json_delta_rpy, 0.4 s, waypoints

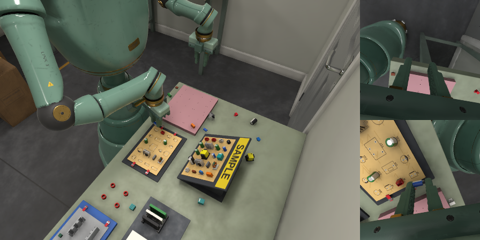R 290 -102 849, -1 1 -100, -96 26 1, 20. L 301 240 907, 0 0 -100, 100 0 0, 30. Base. Camera 650 -555 1585, -30 54 -79, 86 51 1

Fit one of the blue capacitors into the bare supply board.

{"right": {"position": {"x": 17.6, "y": -20.3, "z": -1.0}, "rotation": {"roll": 0.2, "pitch": 0.4, "yaw": -26.5}, "grip": 0.16}, "left": {"position": {"x": -0.1, "y": 0.2, "z": 0.2}}}
